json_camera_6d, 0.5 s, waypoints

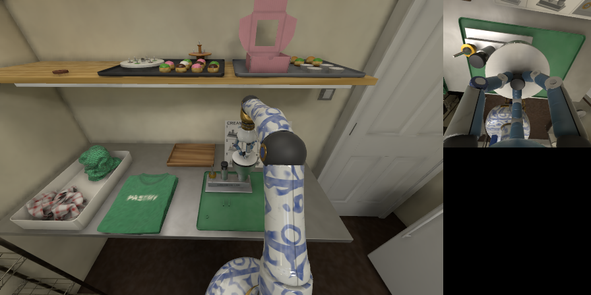R 114 31 768, 0 80 60, 91 25 -33, 19, tips 0 -17 146, 16 9 146, -15 9 146. Base. Camera 720, 0 -80 -60
{"arm": {"position": [0.114, 0.031, 0.768], "rotation": [0.410, -0.547, 0.730, 0.912, 0.247, -0.328], "gripper": 0.019, "thumb": [0.000, -0.017, 0.146], "index": [0.016, 0.009, 0.146], "middle": [-0.015, 0.009, 0.146]}, "base": [0.000, 0.000, 0.000]}

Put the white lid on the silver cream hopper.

{"arm": {"position": [0.114, 0.044, 0.778], "rotation": [0.410, -0.553, 0.725, 0.912, 0.249, -0.326], "gripper": 0.005, "thumb": [0.000, 0.003, 0.135], "index": [-0.010, -0.007, 0.128], "middle": [0.009, -0.005, 0.130]}, "base": [0.000, 0.000, 0.000]}
